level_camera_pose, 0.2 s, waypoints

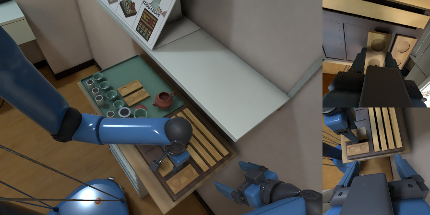R 240 614 180, -38 77 52, 81 0 59, 94. L 71 711 259, 1 100 0, 59 0 -81, 51. Base. Camera 778, 4 83 56, 100 -5 0
R560654295462577552581500559094 L518678315501600500559500419051 B500500500

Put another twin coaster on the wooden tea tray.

R560654295463578551581500559094 L518681314500600499559499419048
